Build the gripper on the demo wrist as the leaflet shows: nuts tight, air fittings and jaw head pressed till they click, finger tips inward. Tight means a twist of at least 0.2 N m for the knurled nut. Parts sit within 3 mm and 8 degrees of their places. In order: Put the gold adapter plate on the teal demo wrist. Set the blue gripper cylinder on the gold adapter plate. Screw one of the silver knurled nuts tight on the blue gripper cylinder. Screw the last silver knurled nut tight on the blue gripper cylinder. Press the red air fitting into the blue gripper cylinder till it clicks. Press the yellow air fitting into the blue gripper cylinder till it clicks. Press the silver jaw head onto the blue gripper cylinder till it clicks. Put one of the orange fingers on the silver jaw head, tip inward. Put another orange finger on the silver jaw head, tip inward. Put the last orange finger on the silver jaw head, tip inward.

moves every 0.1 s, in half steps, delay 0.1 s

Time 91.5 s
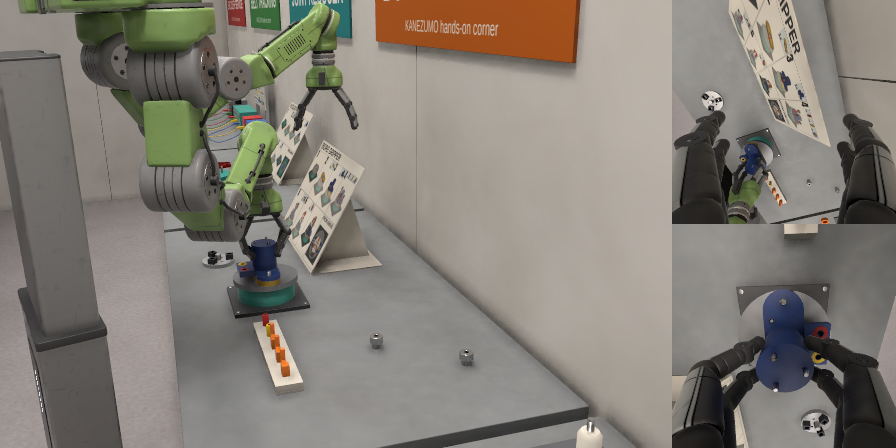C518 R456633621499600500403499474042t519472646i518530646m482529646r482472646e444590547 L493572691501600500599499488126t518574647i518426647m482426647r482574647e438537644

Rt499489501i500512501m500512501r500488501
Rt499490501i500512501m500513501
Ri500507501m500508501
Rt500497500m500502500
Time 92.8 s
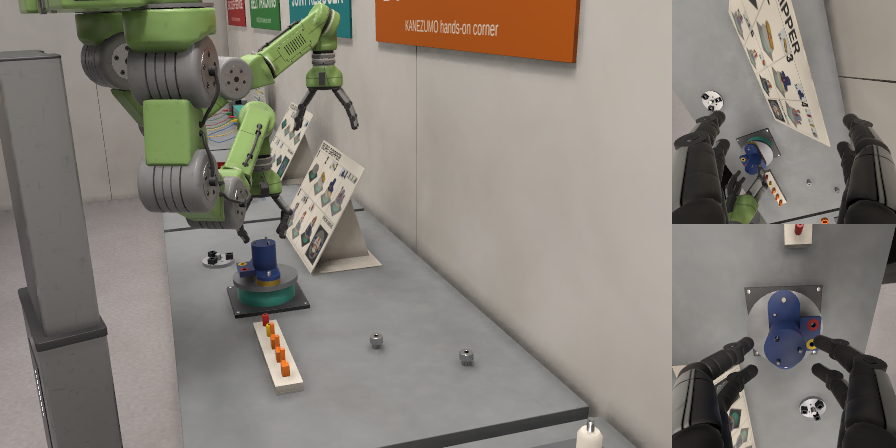C518 R456622621499600500403499474066t518459646i518541647m482541647r482460647e444584549 L493572691501600500599499488126t518574647i518426647m482426647r482574647e438537643

R499500498
R500496496t500503500i500497500m500497500r500503500
R507480488500502500500t500508500i500492500m500492500r500508500
R522466476t500512500i500488500m500488500r500512500
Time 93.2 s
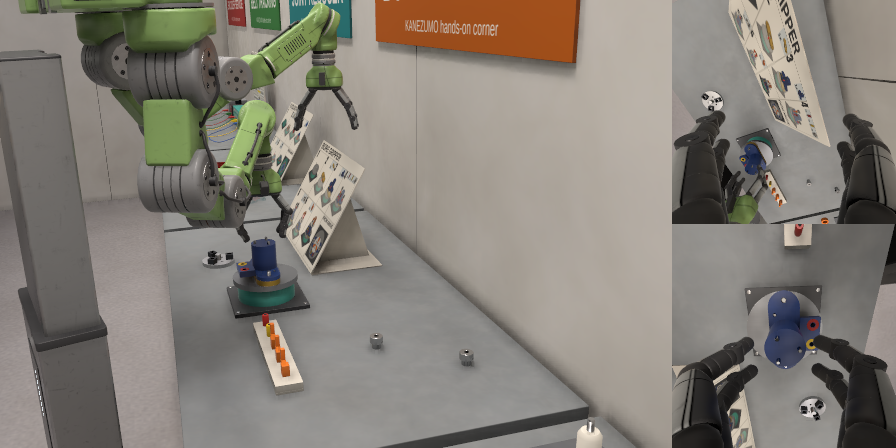C518 R456622621499600500403499474065t518459646i518541647m482541647r482460647e444583549 L493572691501600500599499488126t518574647i518426647m482426647r482574647e438537644

R546476456500504500500t500512500i500488500m500488500r500512500
R566498438500506500500t500503500i500495499m500495499r500505499
R580512426500506500500t500510498i500484496m500484496r500516496
R584516425499506498500t500502500i500497500m500497500r500502500
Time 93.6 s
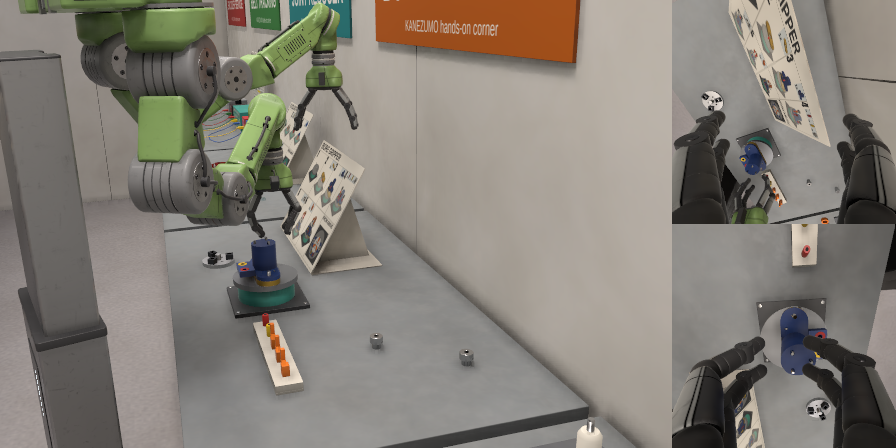C518 R465618613499600500403499477041t518472646i518529647m482529646r482472647e446581543 L493572691501600500599499488126t518574647i518426647m482426647r482574647e438537643

R582518425499506498500t500508498i500489498m500490498r500510498
R579518425499506498500t500498501i500505502m500504502r500495502
R581518424499506498500i500504501
R585518422499506498500
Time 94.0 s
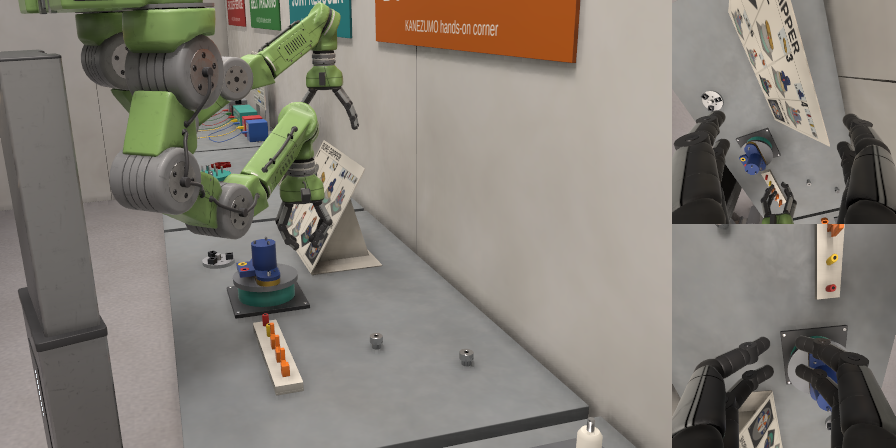C518 R483621598499600501402499481026t518478645i518520645m482521645r482480645e448584534 L493572691501600500599499488126t518574647i518426647m482426647r482574647e438537644

R583518423
R578516423497504499500
R577518425497506499500m500501500
R579520429499508498500
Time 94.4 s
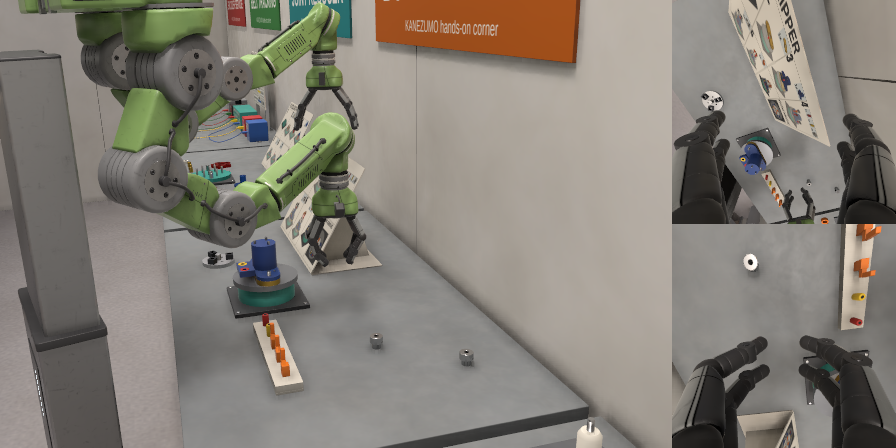C518 R500625583499600501401499485035t518474646i518526647m482525647r482474647e450585529 L493572691501600500599499488126t518574647i518426647m482426647r482574647e438537644

R578520427499506498500
R579516425499506498500
R580514422499506498500
R582510421499506498500
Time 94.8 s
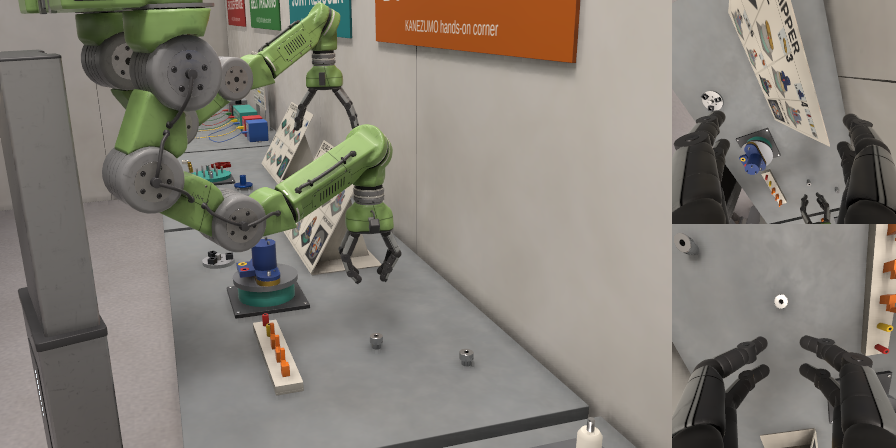C518 R517629569498600500401498489035t518474646i518526647m482526647r482474647e455586528 L493572691501600500599499488126t518574647i518426647m482426647r482574647e438537644

R580514422499506498500
R582516421498506496500
R583516423498506496500
R582514425499506498500
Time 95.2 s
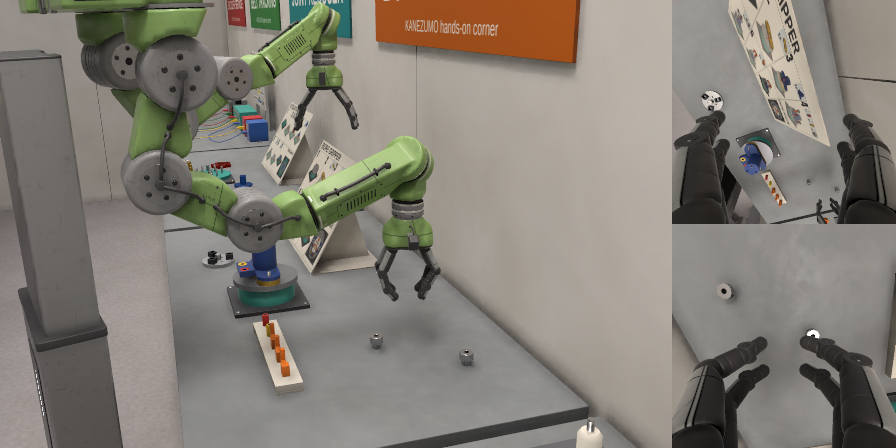C518 R534632553499600500400499494035t518474646i518526647m482526647r482474647e464586527 L493572691501600500599499488126t518574647i518426647m482426647r482574647e437537643

R582516425501506497500
R576524428501506497500
R564542439
R547556455498504496500
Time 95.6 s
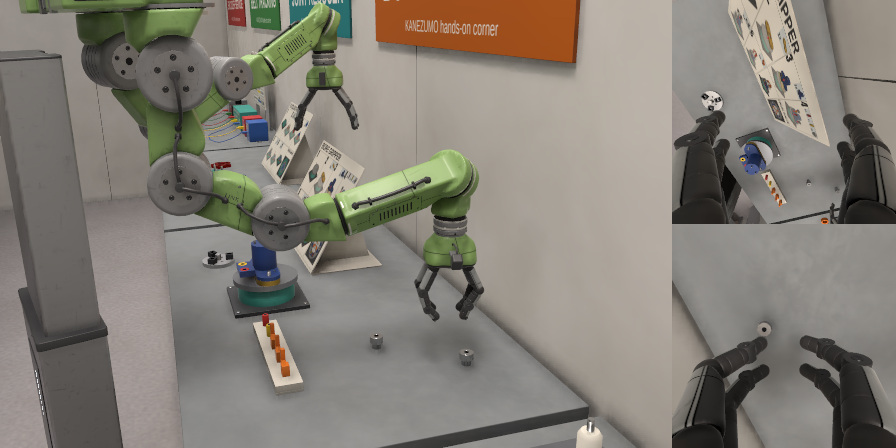C518 R551637538499600501400499498035t518474646i518526647m482526647r482474647e476584524 L493572690501600500599499488126t518574647i518426647m482426647r482574647e437537643

R526558476498504496500
R508548494
R498530501501502497500
hold
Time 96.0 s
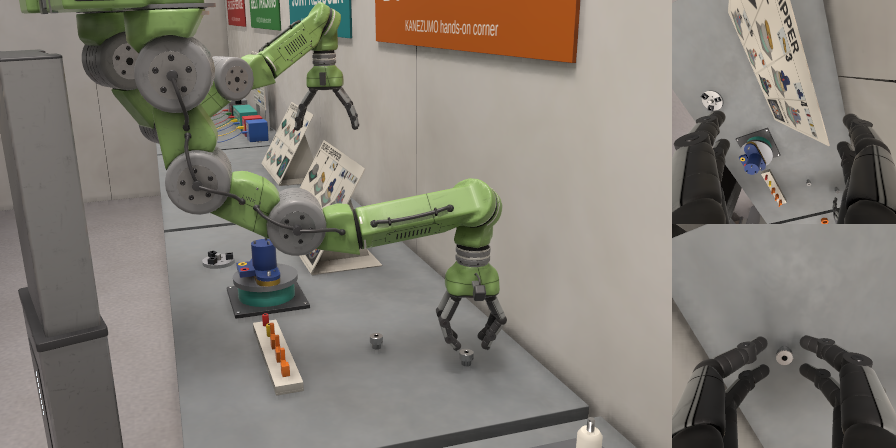C518 R558648532499600500400499500035t518474646i518526647m482526647r482474647e482586523 L493572690501600500599499488126t518574647i518426647m482426647r482574647e437537643

hold
hold
hold
hold
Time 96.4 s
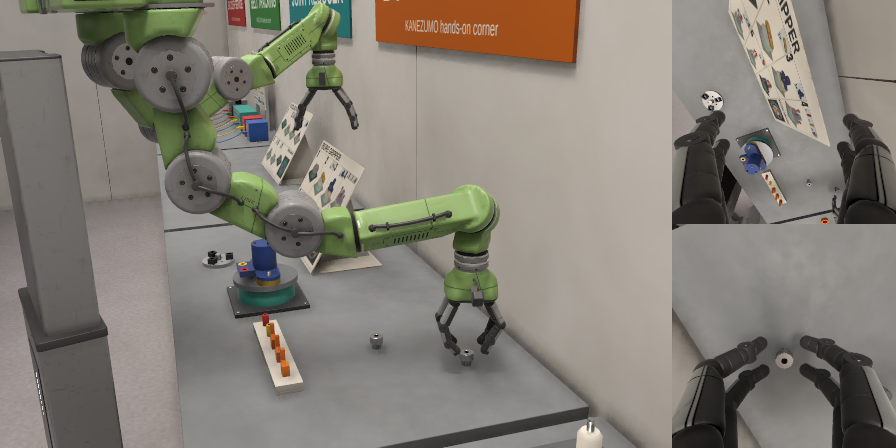C518 R558650532500600501400500501035t518474646i518526647m482526647r482474647e481587523 L493572690501600500599499488126t518574647i518426647m482426647r482574647e437537643

hold
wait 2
R497516504
R498532505498500501500
R499538503
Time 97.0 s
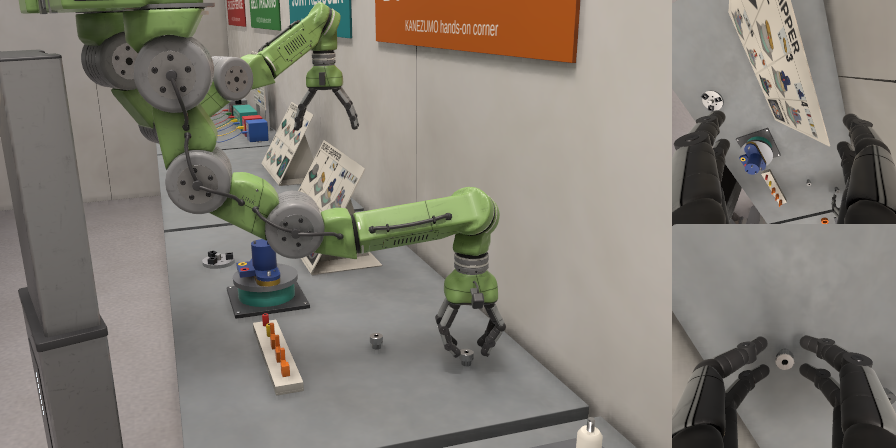C518 R558652533500600501400500501035t518474646i518526647m482526647r482474647e481587523 L493572690501600500599499488126t518574647i518426647m482426647r482574647e437537643

R502528499499500498500
R499516498
hold
hold
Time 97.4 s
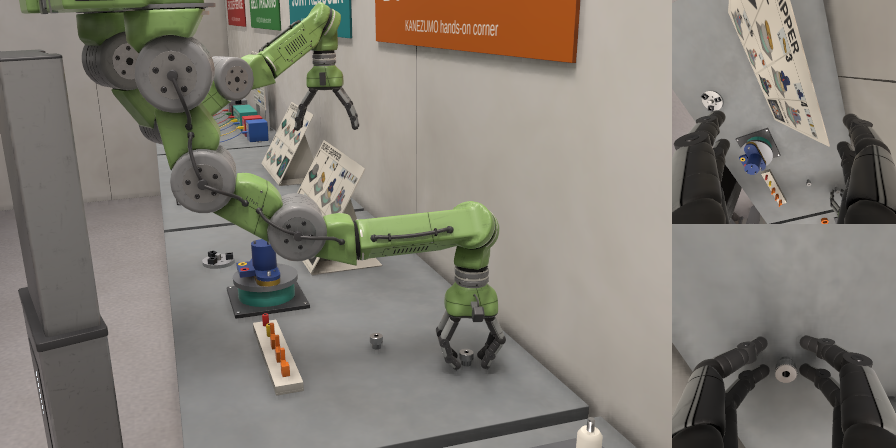C518 R559657533500600500400500501035t518474646i518526647m482526647r482474647e482588523 L493572690500600500599500488126t518574647i518426647m482426647r482574647e437537643

hold
hold
hold
R496502502t500505500i500495500m500495500r500505500
R495504504
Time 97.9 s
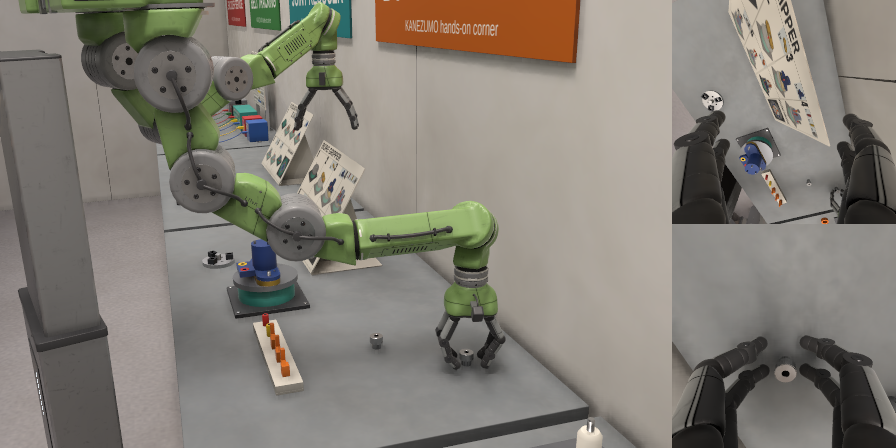C518 R558657533500600500400500501035t518474646i518526647m482526647r482474647e482588523 L493572690501600500599499488126t518574647i518426647m482426647r482574647e437537643

Rt500505500i500495500m500495500r500505500
Rt500505500i500495500m500495500r500505500
Rt500504500i500495500m500495500r500505500
Rt500502499i500496499m500496499r500504499
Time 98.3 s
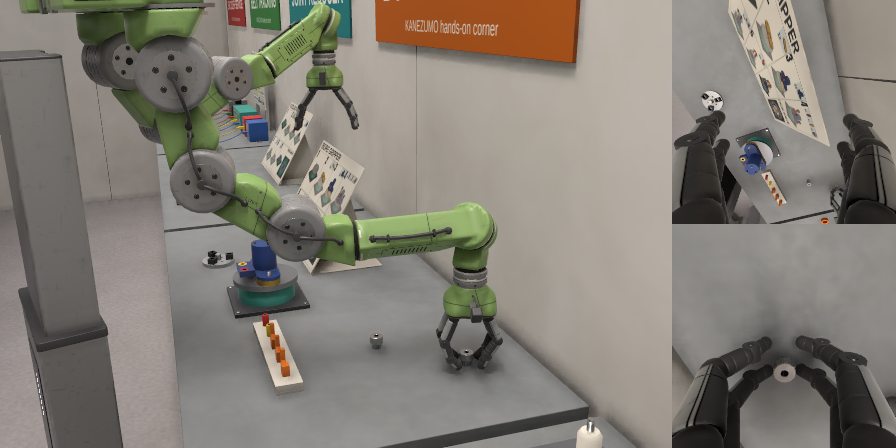C518 R558658533500600500400500501024t518480646i518520647m482521647r482480647e481588523 L493572690501600500599499488126t518574647i518426647m482426647r482574647e437537643

Rt500505498i500492497m500491497r500509497
Rt500508497i500487495m500486495r500514495
Rt500509497i500487495m500484494r500516494
hold
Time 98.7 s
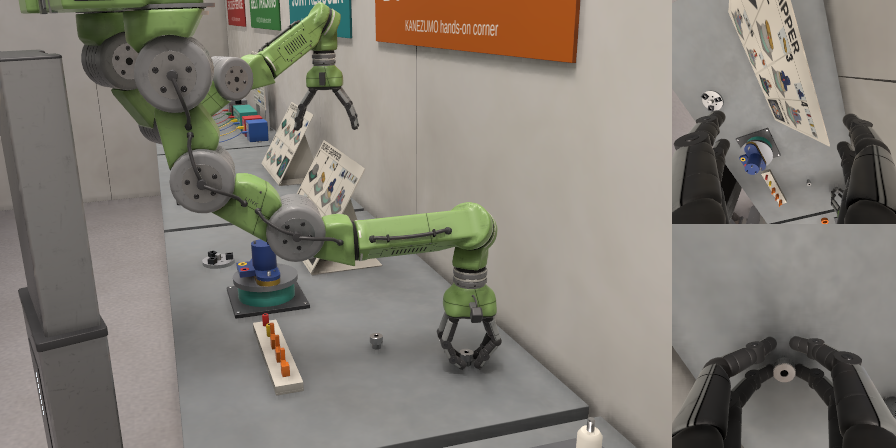C518 R558658533500600500400500501009t518487645i518512644m482518646r482482646e481589523 L493572690501600500599500488126t518574647i518426647m482426647r482574647e437537643

R496492502t500494503i500509504m500498500r500501500
R496484502
R494468505502498499500
R485458511502494499500m500497500r500503500
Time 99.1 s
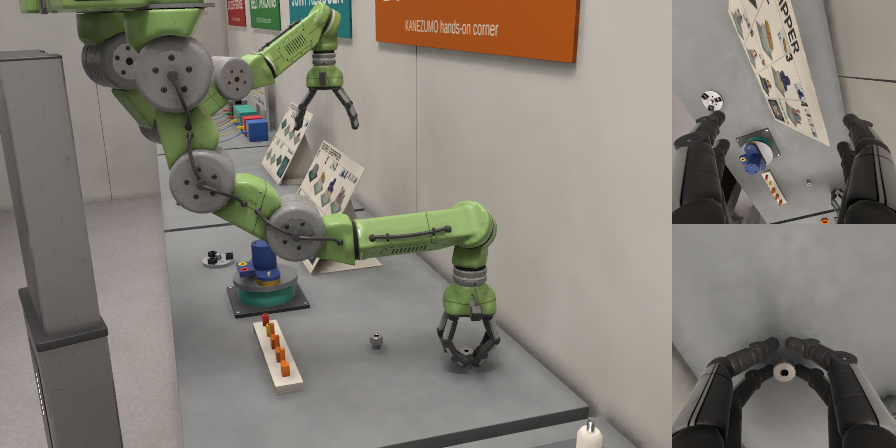C518 R558657534500600500400500501010t518486646i518512645m482519647r482481647e481588523 L493572690500600500599500488126t518574647i518426647m482426647r482574647e437537643

R457460531501488502500m500496500r500504500
R429470551499482503500
R413474564498478501500m500495499r500505499
R408472566500476500500
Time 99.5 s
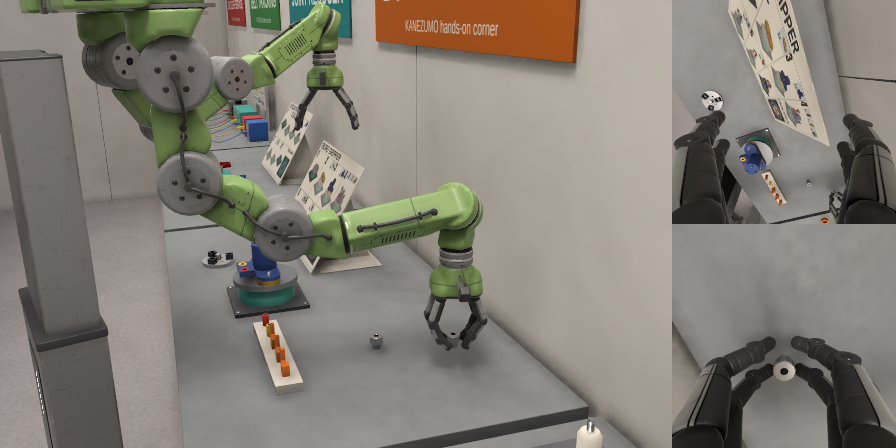C518 R550649540500600500400500493016t518484647i518516646m482519648r482481648e474589524 L493572690500600500599500488126t518574647i518426647m482426647r482574647e437537643

R406474567501476502500i500501500r500505498
R406478567501476502500m500494498r500506498
R407480564501476502500
R408480564501476502500r500506498
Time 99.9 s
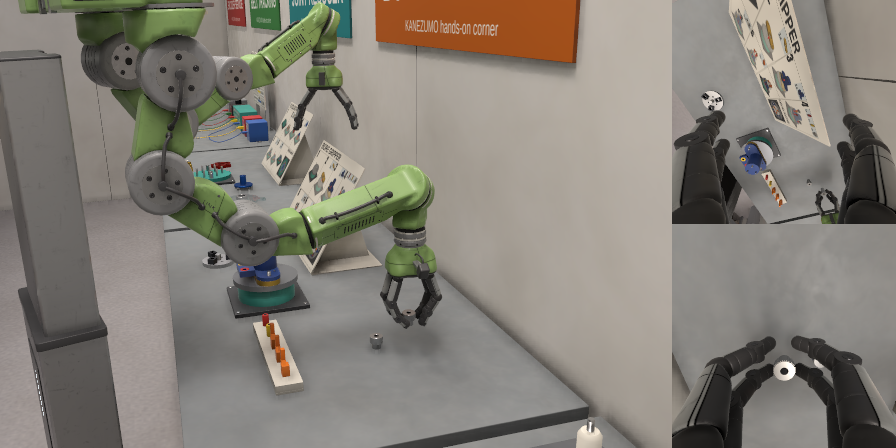C518 R531644553501600500403501476016t518484647i518516646m482518648r482482647e459591525 L493572691500600500599500488126t518574647i518426647m482426647r482574647e437537643

R409480565501476502500m500493497
R410482567501476502500r500507497
R408480568502476504500
R409478565502476504500m500493497
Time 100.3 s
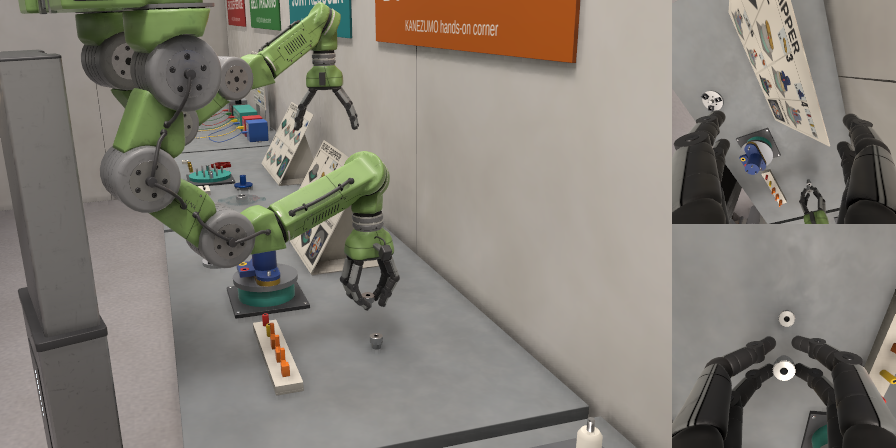C518 R513640566501600500409501460017t518484647i518517646m482518647r482482647e449591524 L493572690500600500599500488126t518574647i518426647m482426647r482574647e438537644

R412476566501478502500r500508497
R413478568501478502500m500492497
R410476572501476502500
R408474573501476502500
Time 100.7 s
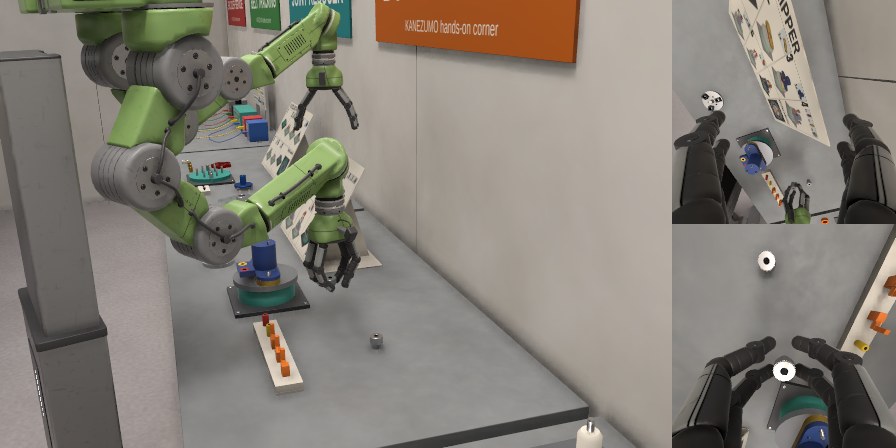C518 R494635580501600500416501445017t518484647i518517646m482518647r482482647e444590523 L493572691500600500599500488126t518574647i518426647m482426647r482574647e438537644

R407474573501476502500r500508497
R406476572501476502500m500491497r500509497
R410480567501478502500
R418488557501480502500
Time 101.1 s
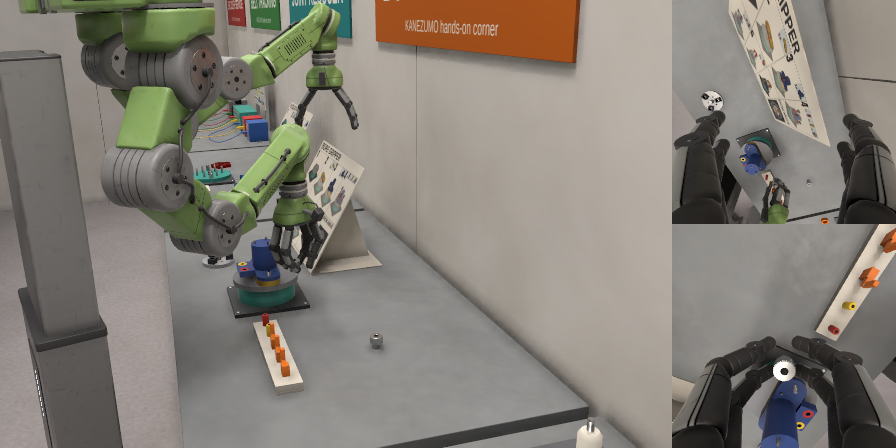C518 R475630595501600500427500432017t518484647i518517646m482518647r482482647e444588527 L493572691500600500599500488126t518574647i518426647m482426647r482574647e438537644

R445508537502484504500m500490497r500509497
R471526518502488504500
R491524504r500510497
Rm500490497
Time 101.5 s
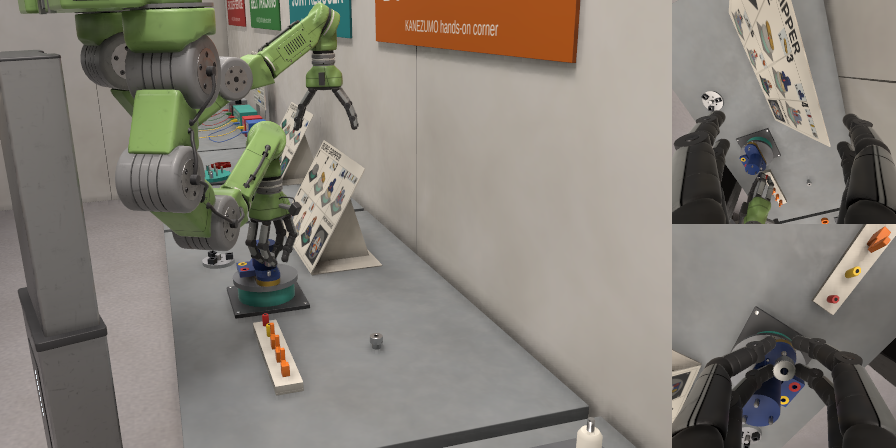C518 R463632604500600499436499424017t518484647i518517646m482518647r482482647e443588532 L493572691501600500599499488126t518574647i518426647m482426647r482574647e438537644

hold
Rm500489497
Rr500511497
hold
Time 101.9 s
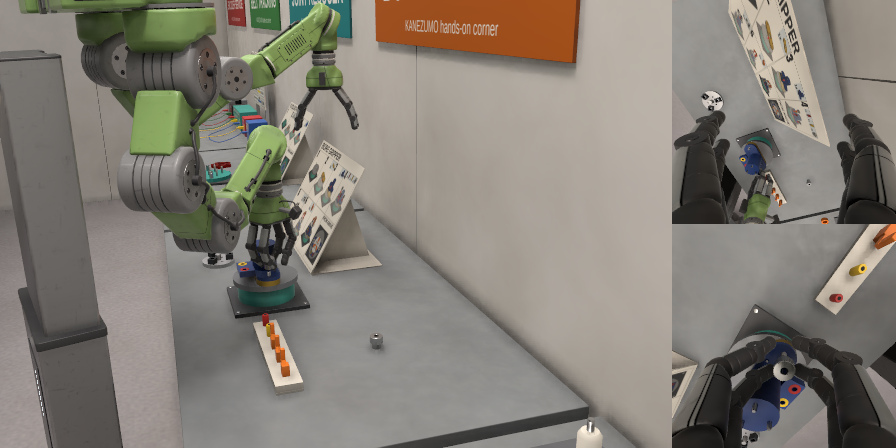C518 R463633604499600500436500423017t518484647i518517646m482518647r482482647e443589532 L493572691501600500599499488126t518574647i518426647m482426647r482574647e438537644

R497500499495500494500
R495502503484500485500m500489496
R495502503482500484500m500488496r500512496
R496502502
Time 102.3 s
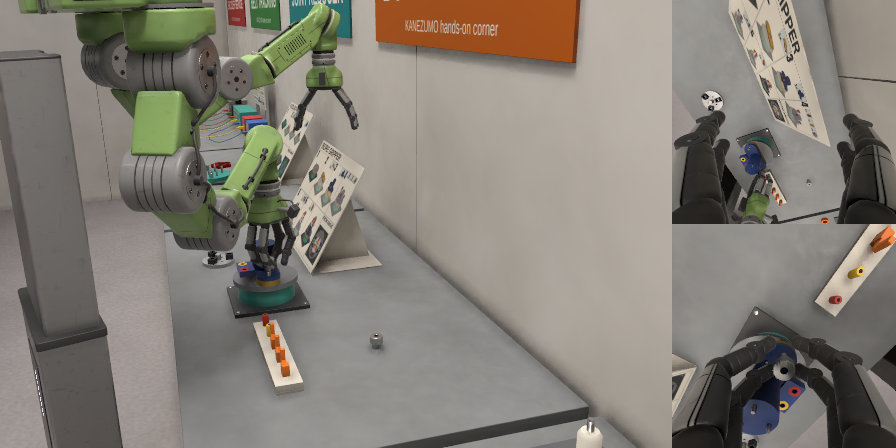C518 R463633604504600495436499423017t518484647i518517646m482518647r482482647e443588534 L493572691501600500599499488126t518574647i518426647m482426647r482574647e438537644

R499504498496500497500
R499506498
R498506496500512500500
R497504493502532499500m500487495r500513495
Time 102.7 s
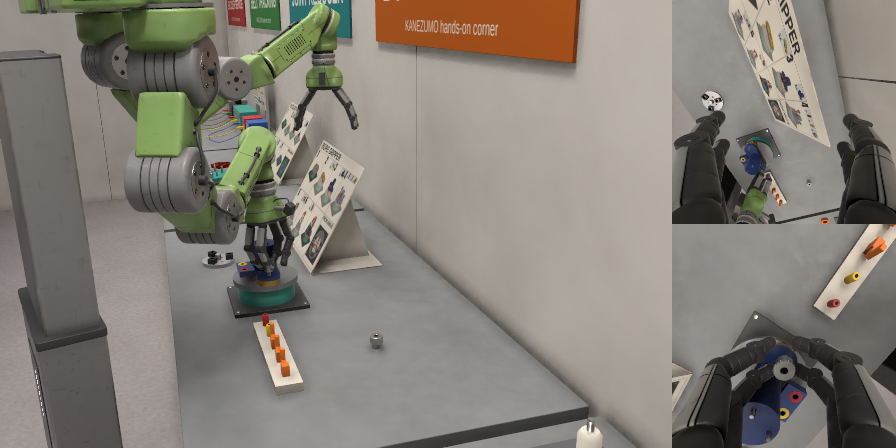C518 R463634604508599490436497423017t518484647i518517646m482518647r482482647e443587536 L493572691501600500599499488126t518574647i518426647m482426647r482574647e438537644

R495502494502546499500
R495502494500552500500
R496502495500552500500e503500507
R494502496500552500500e504496505
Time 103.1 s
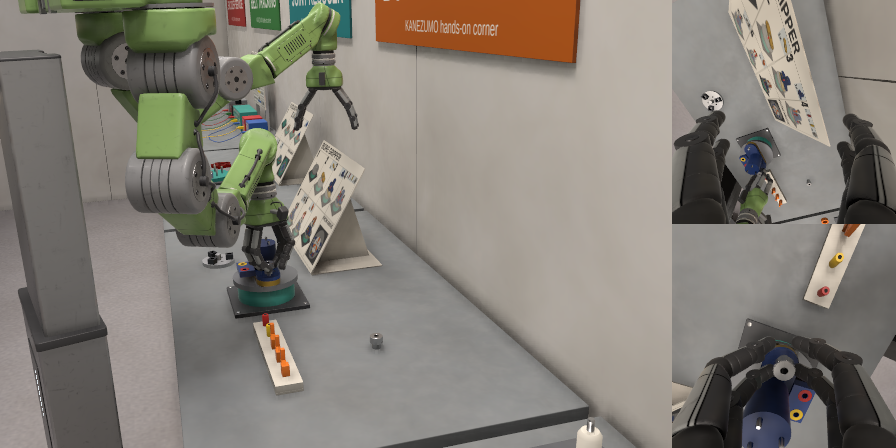C518 R462635603505599489417498444017t518484647i518517646m482517647r482482647e443588537 L493572691501600500599499488126t518574647i518426647m482426647r482574647e438537644

R494502496501552502500r500513495e504492503 Le503502501
R494502496501552502500m500486495
R492502497500552500500
R492502497500552500500
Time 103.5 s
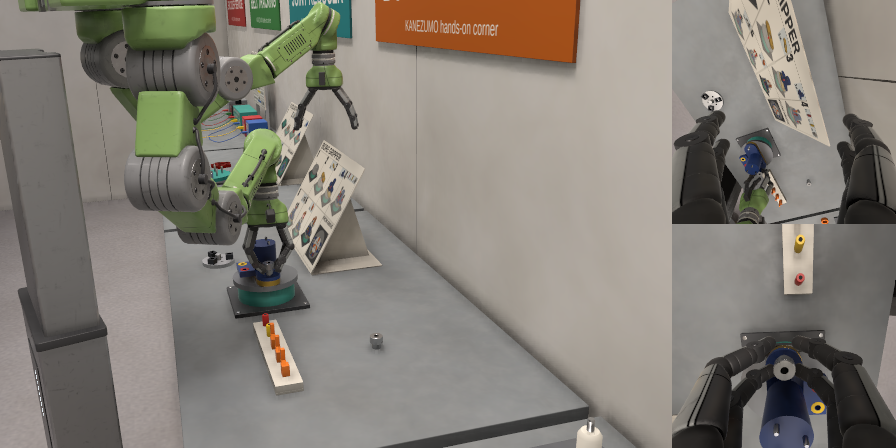C518 R461635603500599488402498479017t518484647i518517646m482517647r482483647e444587537 L493572691501600500599499489126t518574647i518426647m482426647r482574647e438537644

R492500497500552500500
R492500497500552500500
R495500498500542500500
Rr500514495
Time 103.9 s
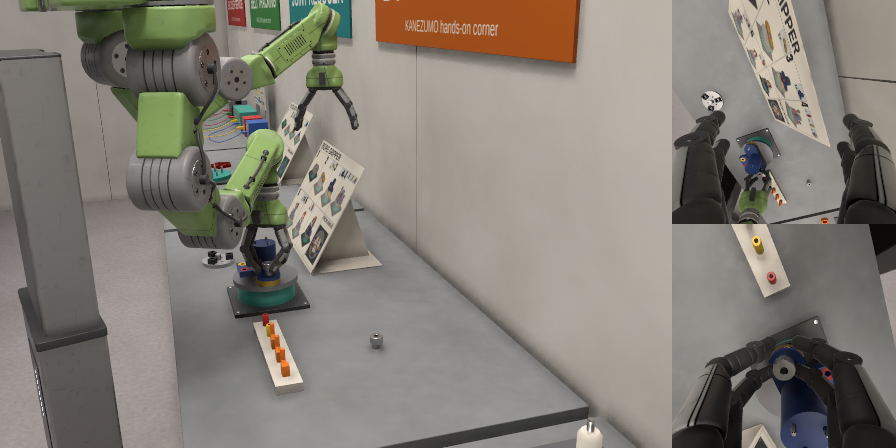C518 R459636603496599489401498517017t518484647i518517646m482517647r482483646e444589537 L493572691501600500599499488126t518574647i518426647m482426647r482574647e438537644

hold
Rm500486495
hold
Rt500494500i500506500m500492496r500508496
Rt500493500m500494496r500507496
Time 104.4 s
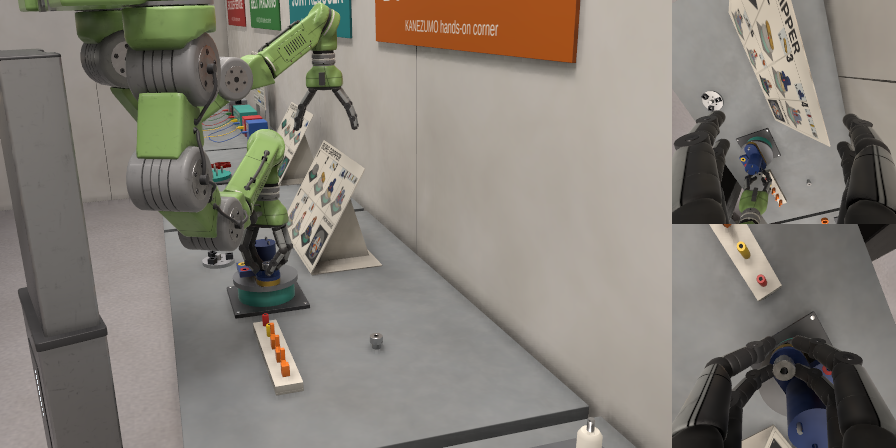C518 R459636603495599489403498525017t518484647i518517646m482517647r482483646e444590537 L493572691501600500599499488126t518574647i518426647m482426647r482574647e438537644

Rm500495496r500506497
Rm500496497r500505497
Rm500497497r500504498
Rm500498498r500503498
R498498492507494497500m500499499r500502499
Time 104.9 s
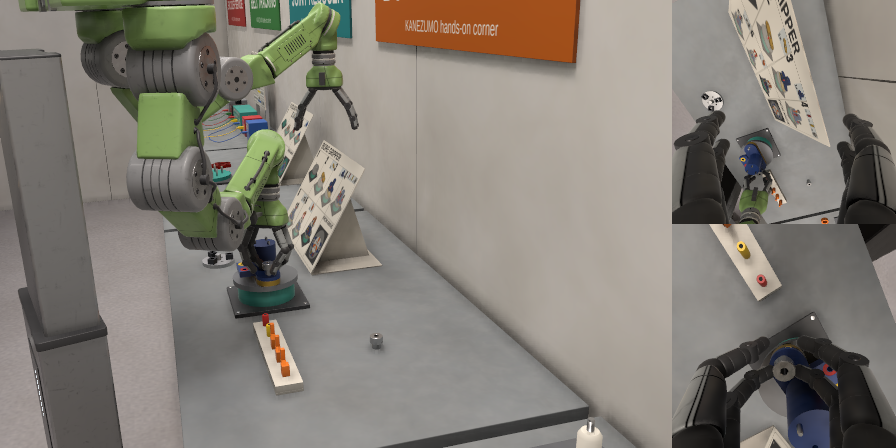C518 R459636603495599489403498525029t518477647i518522646m482518644r482482645e444590537 L493572691501600500599499488126t518574647i518426647m482426647r482574647e438537644

R501500484519480493500m500499500r500502500e487514453
R503500479523468491500m500500501r500501500
R504500480513464496500m500500501r500500501
R507500486504462498500r500499500
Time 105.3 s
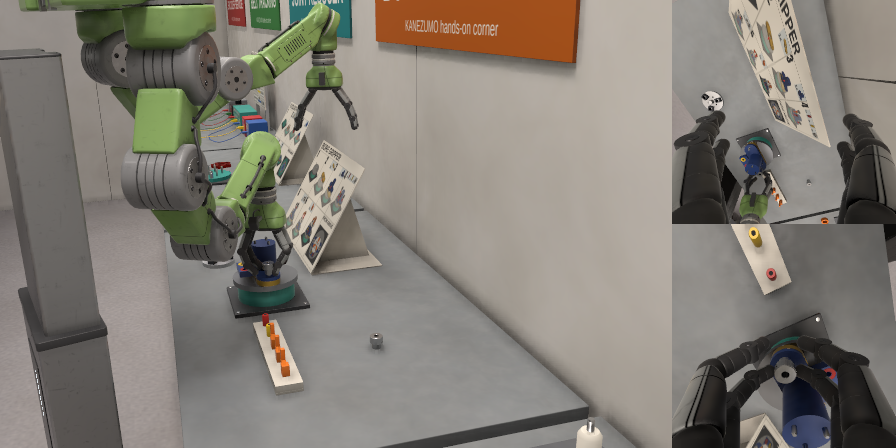C518 R460636601500600500400500510029t518477647i518523646m482520645r482481645e442592530 L493572691501600500599499488126t518574647i518426647m482426647r482574647e438537644

R506500490500462500500m500500501r500498501
R507502492500464500500m500501501r500497501
R507500492500464500500m500502501r500497501
R514498493500472500500m500502500
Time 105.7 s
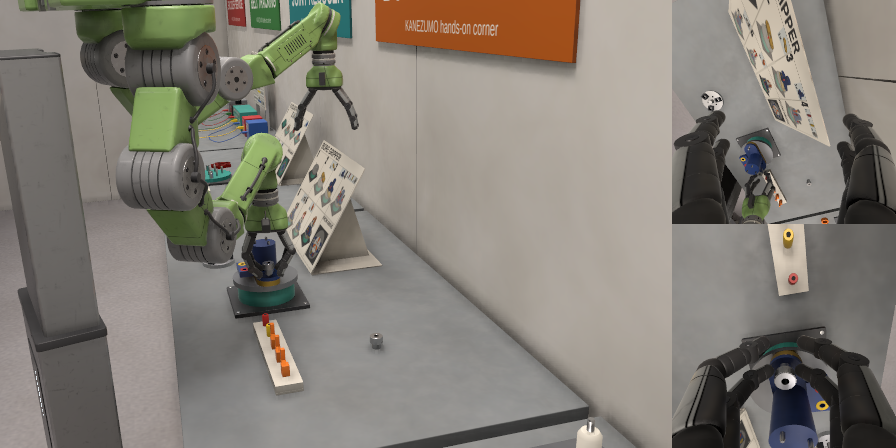C518 R461636599500600500401500483029t518477647i518523646m482521646r482479646e442592527 L493572691500600500599499488126t518574647i518426647m482426647r482574647e438537644

R525498497502486499500m500502500r500498500
R520500515
R502500541
R480496556499500498500
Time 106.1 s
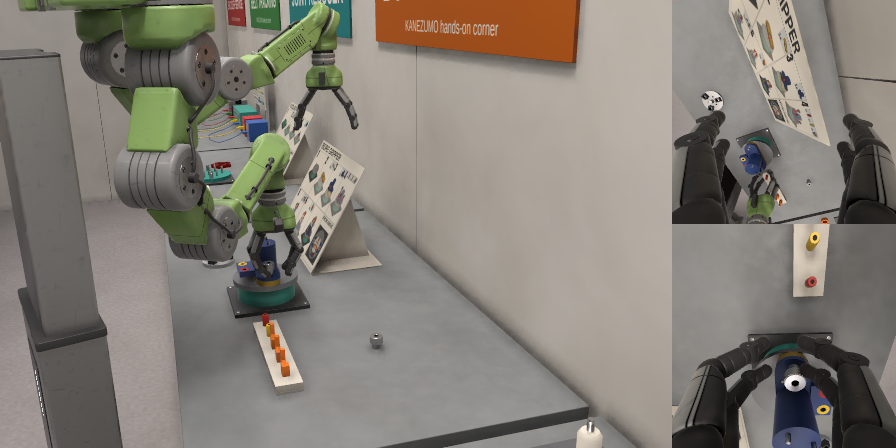C518 R465636601499600501404500473029t518477647i518523646m482529647r482477646e443591528 L493572690501600500599499488126t518574647i518426647m482426647r482574647e438537644

R466498549m500491499
R458498520m500493499
R461498483m500498500
R477496451
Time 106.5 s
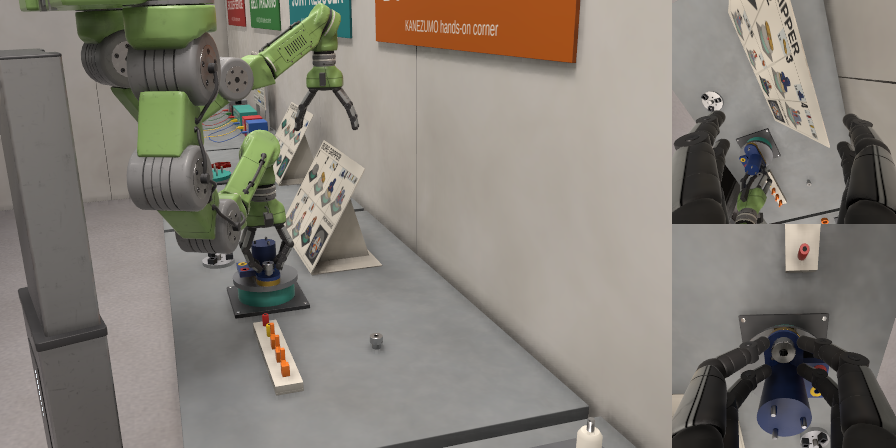C518 R458636608500600499404500473029t518477647i518523646m482522647r482477646e443591535 L493573691500600500599500488126t518574647i518426647m482426647r482574647e438537644

R497496433
R518498436
R532504447r500510498
R539502479r500511498
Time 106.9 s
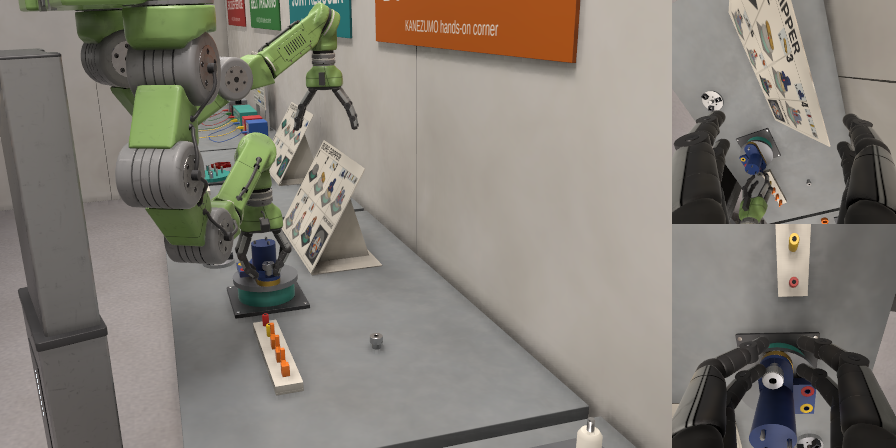C518 R459636597500600501404500473030t518477647i518523646m482522647r482473647e441592525 L493572691501600500599499488126t518574647i518426647m482426647r482574647e438537643

R536502516r500503500
R522502545
R502502559
R481498558r500499500
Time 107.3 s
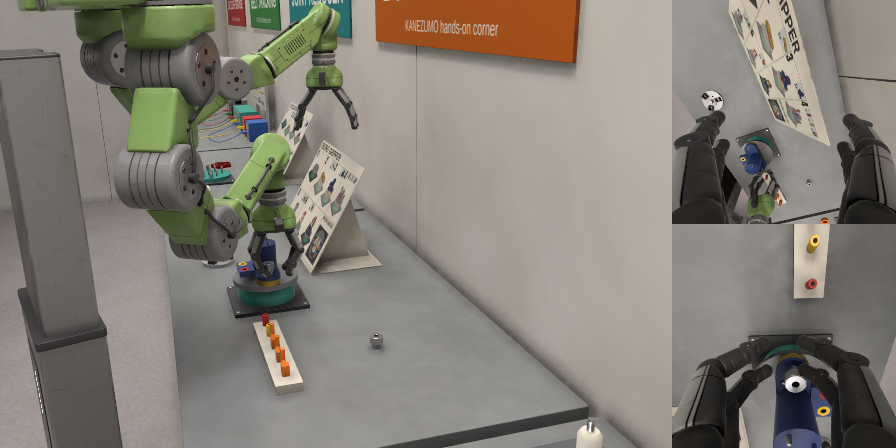C518 R465636601499600499404499473030t518477647i518523646m482529648r482478647e443591528 L493572690501600500599500488126t518574647i518426647m482426647r482574647e438537644

R467498547m500490498
R459500517m500492498
R462500481m500498499
R476498449
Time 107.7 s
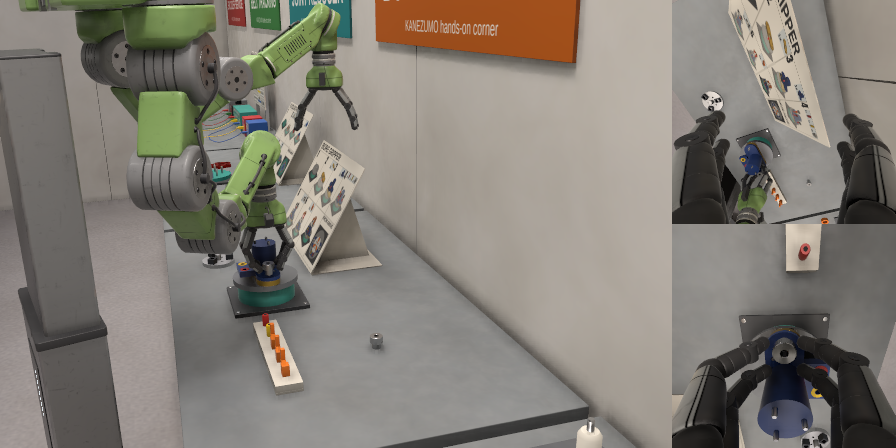C518 R458636608500600499404500473030t518477647i518523646m482522646r482477646e443591535 L493573691501600500599499488126t518574647i518426647m482426647r482574647e438537644

R495498434
R516500437
R532502447r500511498
R539498479r500510498
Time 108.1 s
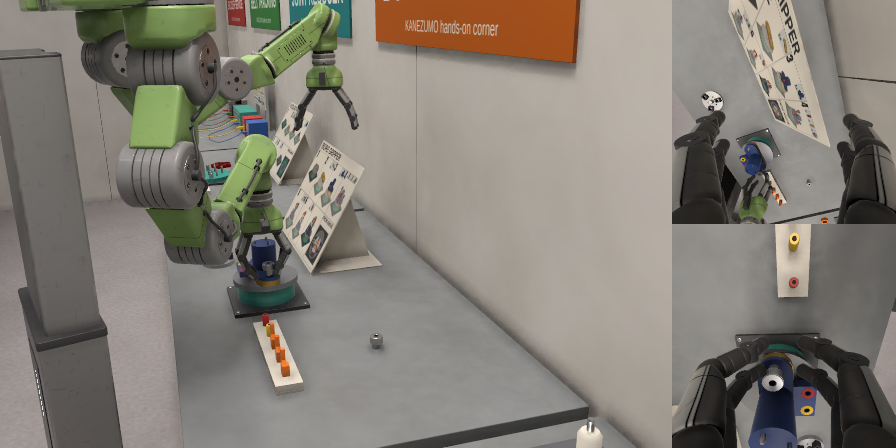C518 R459636597500600501404500473030t518477647i518523646m482522646r482473647e441592525 L493572691501600500599499488126t518574647i518426647m482426647r482574647e438537644

R538498515m500501501r500503500
R523498544
R502500559r500499500
R481500558r500499500
